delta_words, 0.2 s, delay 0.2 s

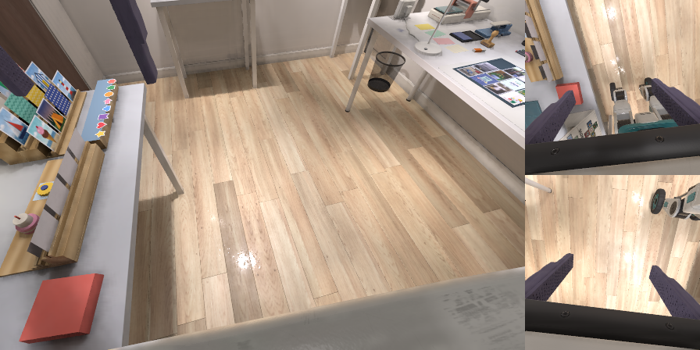R 533 184 193, 0 100 0, -98 0 -17, 128. L -201 142 244, 0 100 0, 98 0 17, 128. Base. Head -10 54. Camera 565, 0 81 59, 100 0 0

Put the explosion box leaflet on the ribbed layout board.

R away 1 tipaway 0 L left 1 away 1 tipaway 0 B501500547 E500500
